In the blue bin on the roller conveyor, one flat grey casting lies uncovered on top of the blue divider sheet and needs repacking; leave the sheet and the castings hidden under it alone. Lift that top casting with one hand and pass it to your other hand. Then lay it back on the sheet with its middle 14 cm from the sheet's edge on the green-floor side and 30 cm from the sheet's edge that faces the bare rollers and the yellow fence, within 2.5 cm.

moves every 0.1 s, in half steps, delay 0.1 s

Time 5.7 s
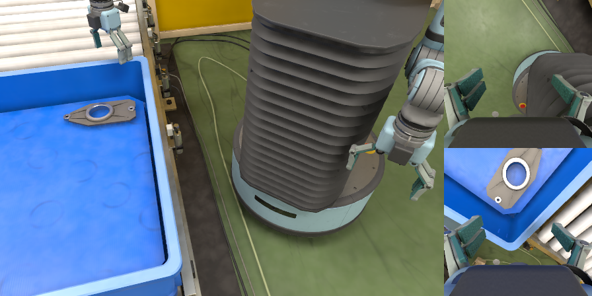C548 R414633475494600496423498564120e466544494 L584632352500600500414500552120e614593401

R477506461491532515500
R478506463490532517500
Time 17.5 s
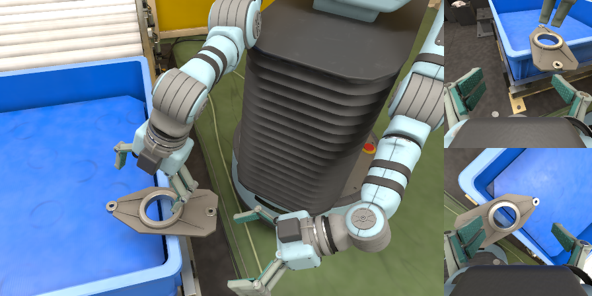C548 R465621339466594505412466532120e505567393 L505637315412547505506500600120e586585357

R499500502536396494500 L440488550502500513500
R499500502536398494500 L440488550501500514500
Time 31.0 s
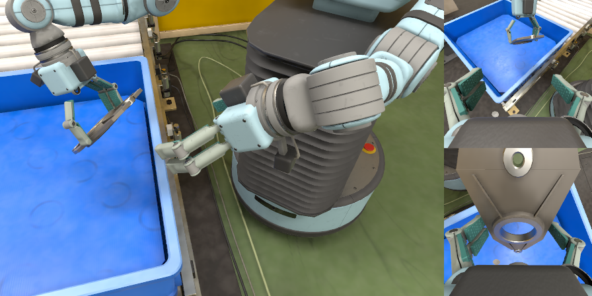C548 R439611370535591480476488404112e466562419 L489580334431560541551501586120e565564354

R459550550504480533500
R460550551504480533500
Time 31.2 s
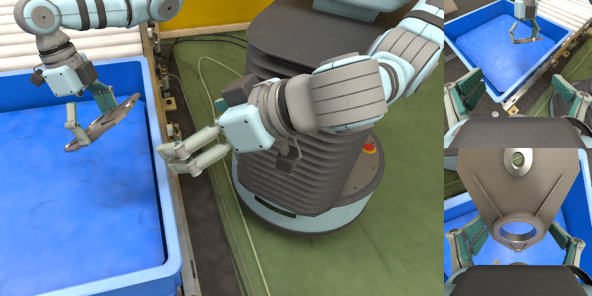C548 R434616375525595483485486402112e466567423 L489580333432561541552500586120e566563353

R463552550504480533500
R465556551506480534500
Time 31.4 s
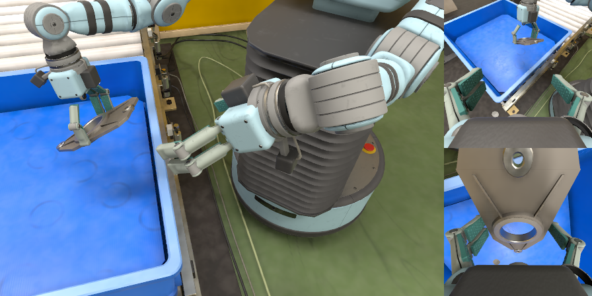C548 R429623382513598486496486401112e467571427 L489580333432560541552500586120e566563353

R466558549504480533500
R469560549504480533500
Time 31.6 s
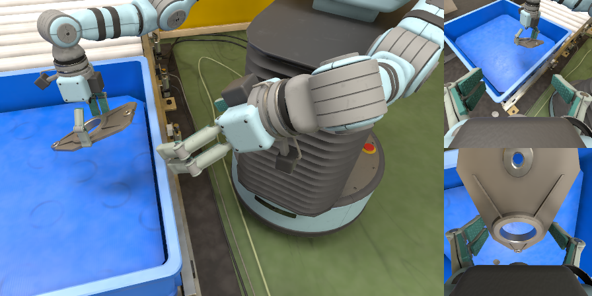C548 R425630387502599488505488401112e468576432 L489580334432560541552500585120e566563353

R470566550504480533500
R471570548504482533500
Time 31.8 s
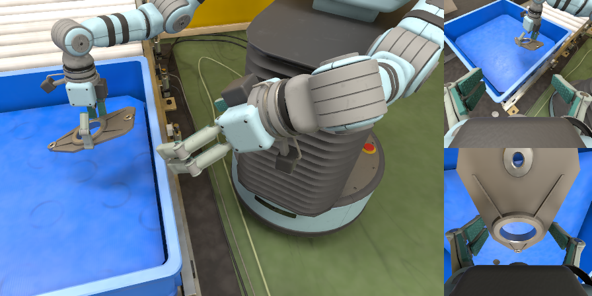C548 R421636392492599488514489402112e470581438 L489580334432560541552500585120e566563353

R473578549504482533500
R479580546503482530500
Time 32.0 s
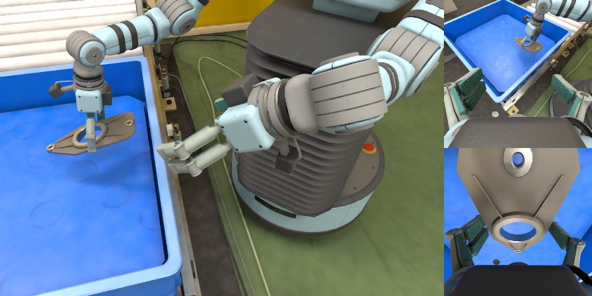C548 R418645396481598488522493403112e473585443 L489580334432561541552500585120e566563353

R487586541503484525500
R491586534503488523500
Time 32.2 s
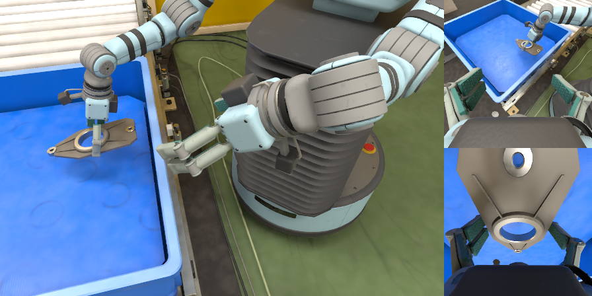C548 R416654401473595488529496404112e475588447 L489580334432561541552500586120e566563353

R497566524502494515500
R502544515502496508500
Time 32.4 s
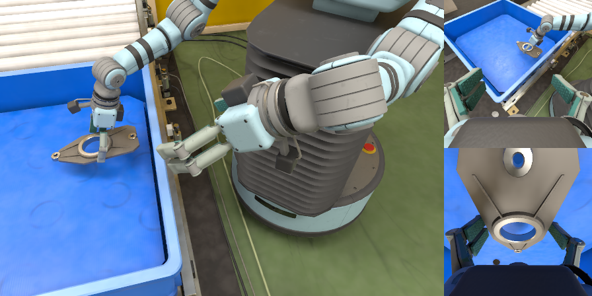C548 R415661404468594487532498405112e478590448 L489580334432561541552500586120e566563353

R503518507501498503500
hold
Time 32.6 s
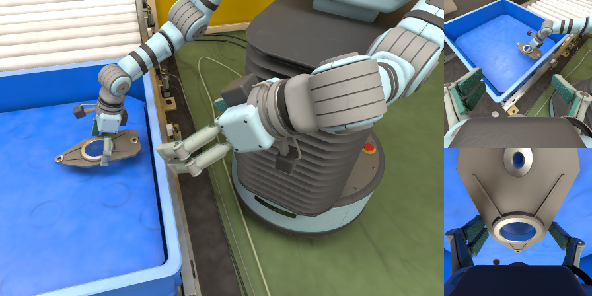C548 R415668406465593487534500406112e479591447 L489580334432561541552500586120e566563353

hold
hold
hold
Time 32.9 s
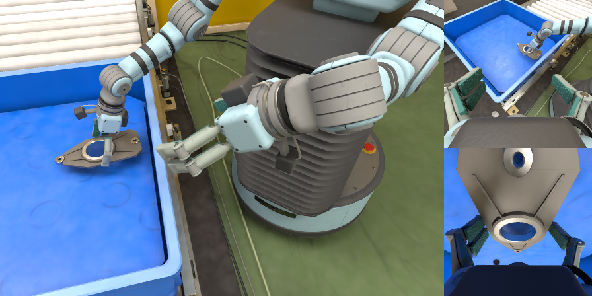C548 R415668406465593487534500406112e479591447 L489580334432561541552500585120e566563353

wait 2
R501494498 L503498499
hold
R500494500
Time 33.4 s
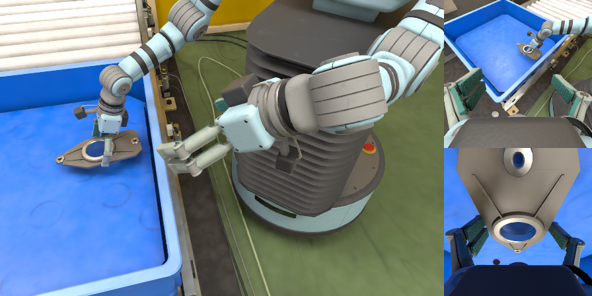C548 R415667405465593487534500406112e479591447 L489580333432561541552500586120e566563353

hold
hold
R500502500
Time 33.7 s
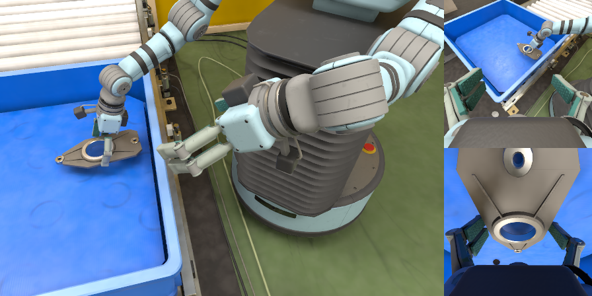C548 R415667405465593487534500406112e479591447 L489580333432561541552500586120e566563353

R500508500
R500516500
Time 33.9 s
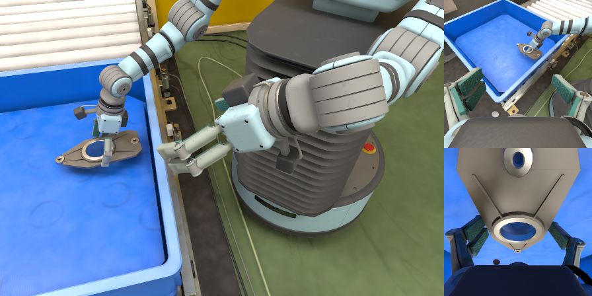C548 R415668405465593487534500406112e479591447 L489579333432561541552500586120e566563353

R500520500499500502500
R500524500
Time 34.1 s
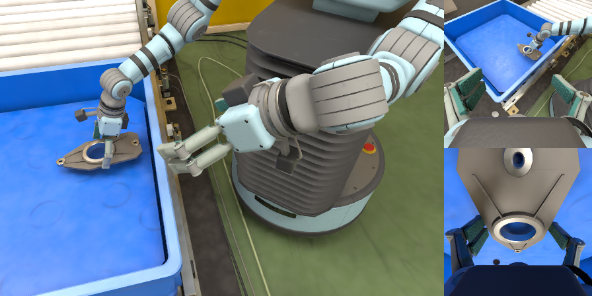C548 R415671405465593487534500406112e479591445 L489580333432561541552500586120e566563353

R500524500
R502518501
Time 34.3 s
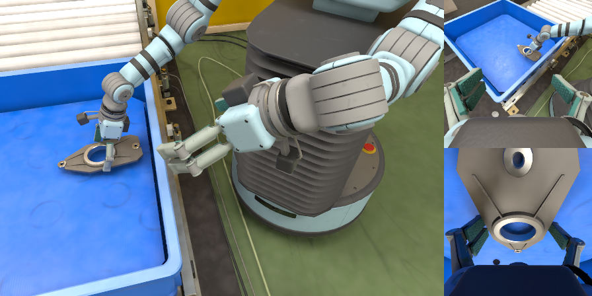C548 R415674405465593486534499406112e479590443 L489580333432561541552500586120e566563353

R503510499
hold
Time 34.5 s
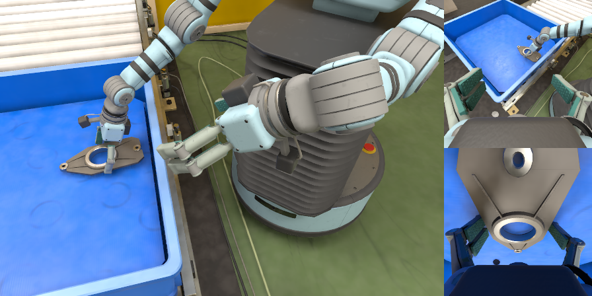C548 R415675406465593487534500406112e478589440 L489579333432561541552500586120e566563353

R500502500
hold
